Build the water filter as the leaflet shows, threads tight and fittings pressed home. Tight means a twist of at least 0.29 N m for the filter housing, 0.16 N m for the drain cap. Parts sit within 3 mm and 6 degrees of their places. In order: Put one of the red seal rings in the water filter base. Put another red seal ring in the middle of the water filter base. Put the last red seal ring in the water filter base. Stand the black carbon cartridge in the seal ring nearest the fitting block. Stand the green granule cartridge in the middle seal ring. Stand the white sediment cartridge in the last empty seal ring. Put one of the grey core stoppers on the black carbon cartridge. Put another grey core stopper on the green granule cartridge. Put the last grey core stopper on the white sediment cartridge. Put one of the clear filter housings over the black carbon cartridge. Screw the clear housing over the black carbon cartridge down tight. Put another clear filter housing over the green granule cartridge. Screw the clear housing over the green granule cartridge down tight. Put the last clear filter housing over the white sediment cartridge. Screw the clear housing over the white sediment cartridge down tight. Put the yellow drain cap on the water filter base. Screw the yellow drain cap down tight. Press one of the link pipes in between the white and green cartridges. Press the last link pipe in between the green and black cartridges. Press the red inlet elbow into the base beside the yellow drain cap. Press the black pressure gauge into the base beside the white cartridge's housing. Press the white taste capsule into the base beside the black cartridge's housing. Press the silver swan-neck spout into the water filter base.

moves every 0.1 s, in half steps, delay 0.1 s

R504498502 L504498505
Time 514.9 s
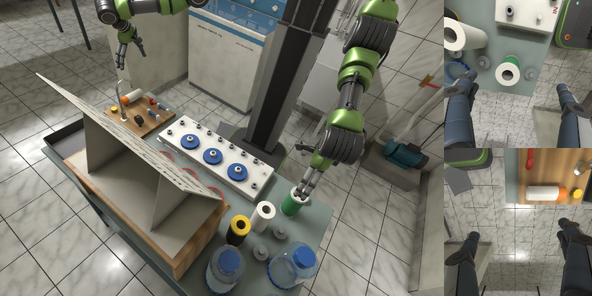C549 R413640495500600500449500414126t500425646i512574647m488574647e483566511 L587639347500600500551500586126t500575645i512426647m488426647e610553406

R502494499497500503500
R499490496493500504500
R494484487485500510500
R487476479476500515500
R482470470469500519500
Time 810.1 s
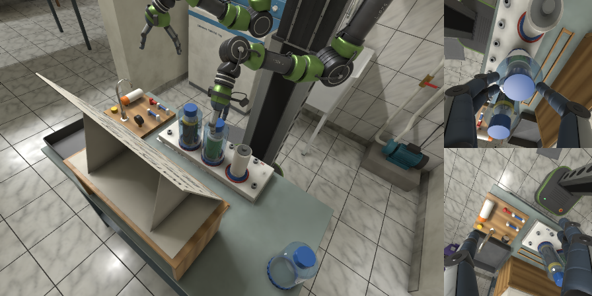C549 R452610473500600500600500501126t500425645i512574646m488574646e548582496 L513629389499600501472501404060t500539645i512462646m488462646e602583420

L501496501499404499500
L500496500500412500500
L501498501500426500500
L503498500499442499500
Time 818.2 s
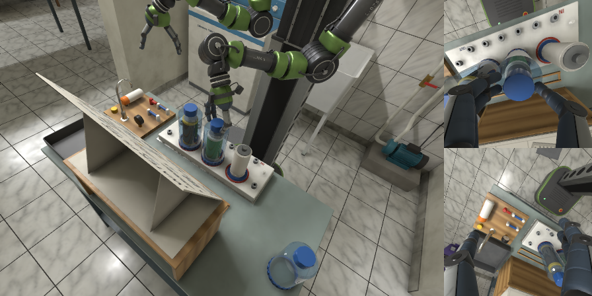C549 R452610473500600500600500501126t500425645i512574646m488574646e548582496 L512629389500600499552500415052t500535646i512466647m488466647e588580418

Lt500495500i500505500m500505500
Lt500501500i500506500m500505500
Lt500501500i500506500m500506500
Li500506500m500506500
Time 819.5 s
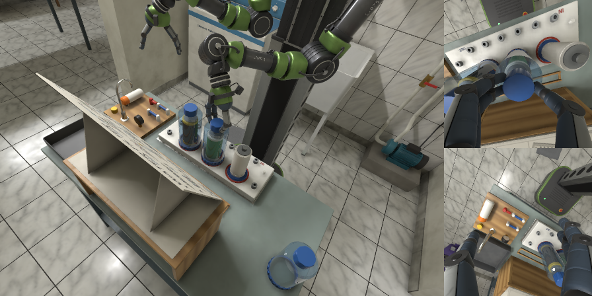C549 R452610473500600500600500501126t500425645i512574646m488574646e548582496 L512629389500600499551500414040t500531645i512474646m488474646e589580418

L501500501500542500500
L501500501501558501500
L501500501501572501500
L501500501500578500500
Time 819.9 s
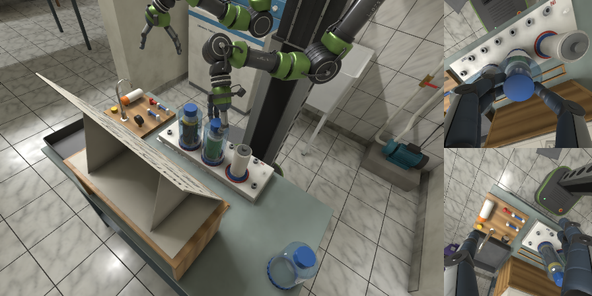C549 R452610473500600500600500501126t500425645i512574646m488574646e548582496 L512629389500600500532500405040t500531645i512474646m488475646e592581419

L501498501499582501500
L501500501499582501500
L501500501499582501500
L501498501499582501500
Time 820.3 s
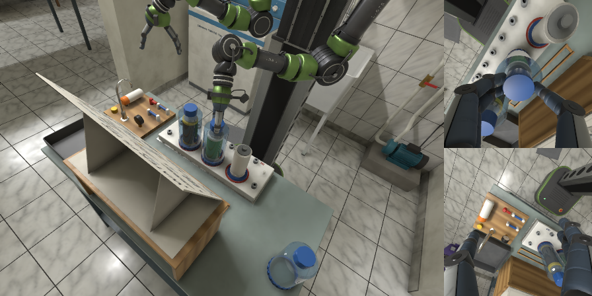C549 R452610473500600500600500501126t500425645i512574646m488574646e548582496 L513629389500600500489500401040t500531645i512474646m488475646e599582420

L501498501499582501500
L501498501501584501500
L501498501501582501500
L501498501500582503500
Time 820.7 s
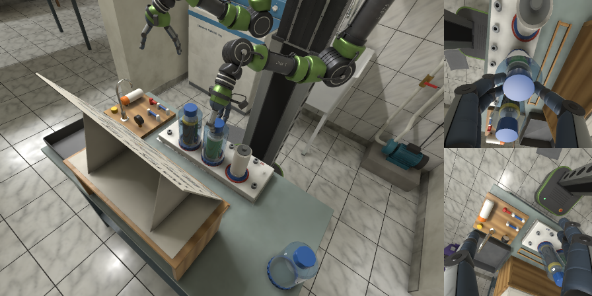C549 R452610473500600500600500501126t500425645i512574646m488574646e548582496 L513629389500600500447500415040t500531645i512474646m488475647e606583421

L500498500499576501500
L499498501499564501500
L499498501499546501500
hold
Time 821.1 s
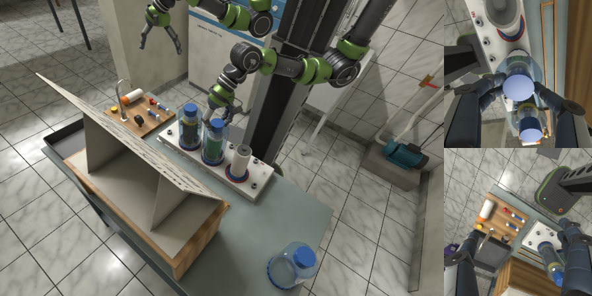C549 R452610473500600500600500501126t500425645i512574646m488574646e548582496 L513629389500600500417500444040t500531645i512473647m488474647e610584421

hold
hold
L499498501500502500500
hold
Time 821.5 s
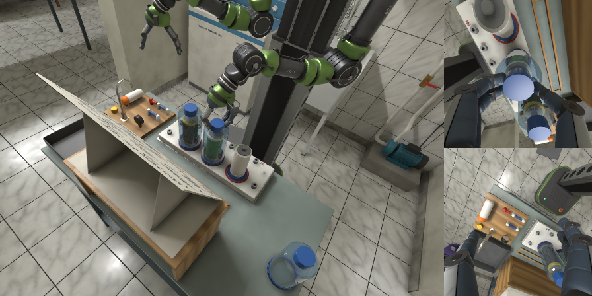C549 R452610473500600500600500501126t500425645i512574646m488574646e548582496 L513629389500600500411500454040t500530645i512473647m488474647e611584421

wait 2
Lt500493498i500507498m500507498
Lt500501500i500501500m500501500
Lt500502500i500499500m500499500
L501498501t500503500i500498500m500498500
Lt500504500i500497500m500497500
Lt500508501i500492500m500490500
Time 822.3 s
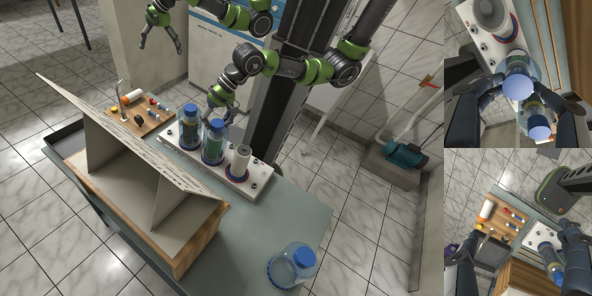C549 R452610473500600500600500501126t500425645i512574646m488574646e548582496 L513629389500600500411500454044t500532645i512470647m488472647e610584421

Lt500506501i500490500m500489500
Li500493499m500492499
Lt500501500i500497500m500497500
hold
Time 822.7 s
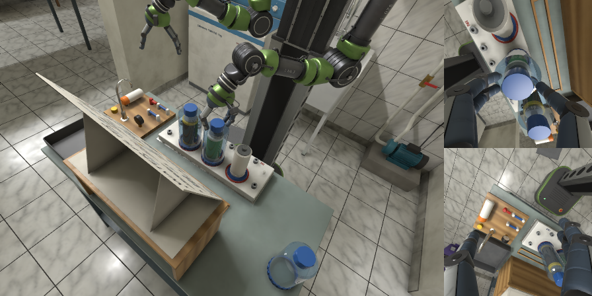C549 R452610473500600500600500501126t500425645i512574646m488574646e548582496 L512629389500600500411500454060t500539646i512462647m488462647e610584421

L501498501500492500500
L501498501500478500500
L501500501500456500500
L501500501500434500500
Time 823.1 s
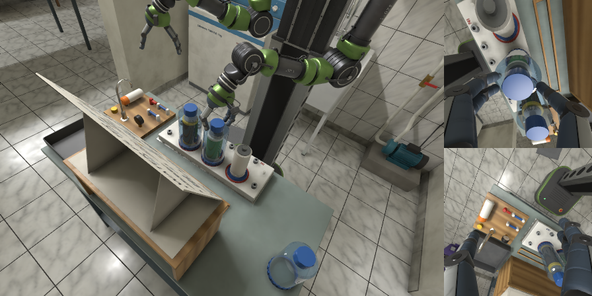C549 R452610473500600500600500501126t500425645i512574646m488574646e548582496 L513629389500600500414500449061t500539646i512461647m488461647e610584421

L501500501500418500500
L501498501499410501500
L501498501499406501500
L501498501499404501500
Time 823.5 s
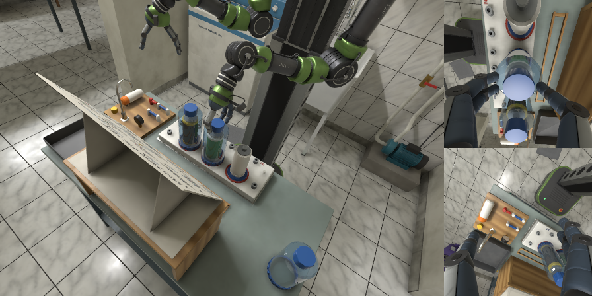C549 R452610473500600500600500501126t500425645i512574646m488574646e548582496 L513629389500600501443501418061t500539646i512461647m488461647e607584421

L501498501500404500500
L501496501499402499500
L501496501499402499500
L500496500499404499500
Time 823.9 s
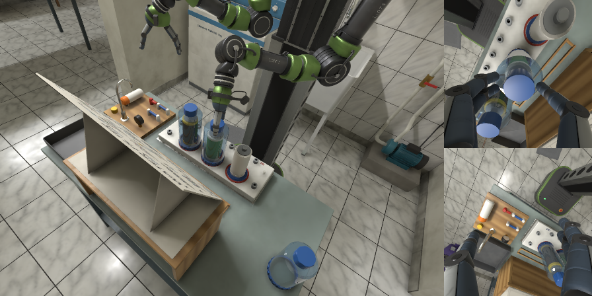C549 R452610473500600500600500501126t500425645i512574646m488574646e548582496 L513629389499600501492501400061t500539646i512461647m488461647e600583420

L500498500499412499500
L503498500499426499500
L503498500500442500500
L503498500500456500500
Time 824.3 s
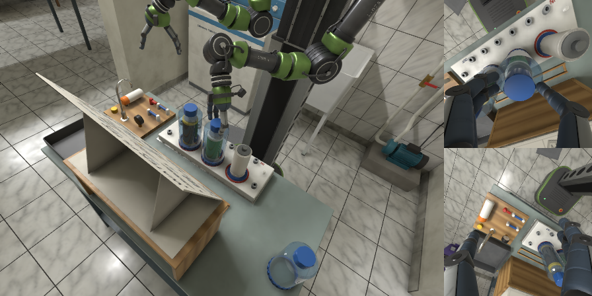C549 R452610473500600500600500501126t500425645i512574646m488574646e548582496 L512629389500600500537500407061t500539646i512461647m488461647e592581419

L503500500500470500500
hold
hold
hold
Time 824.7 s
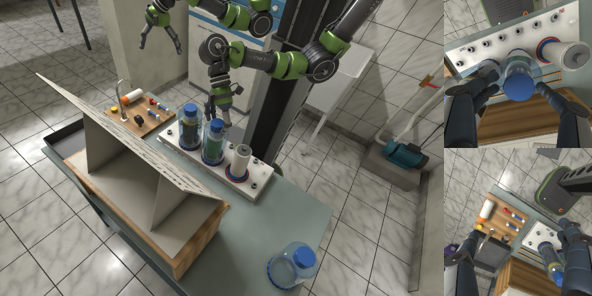C549 R452610473500600500600500501126t500425645i512574646m488574646e548582496 L512629389499600500552500415061t500539646i512461647m488461647e589580418

Lt500495500i500505500m500505500
hold
Lt500495500i500505500m500505500
Lt500495500i500505500m500506500
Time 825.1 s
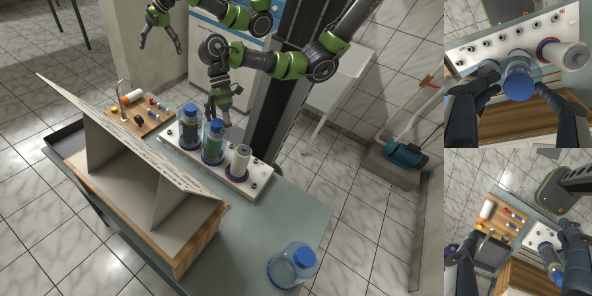C549 R452610473500600500600500501126t500425645i512574646m488574646e548582496 L512629389500600500552500415054t500536646i512465647m488465647e588580418

Lt500495500i500505500m500506500
Lt500499500i500505500m500506500
Li500506500m500506500
Li500506500m500506500
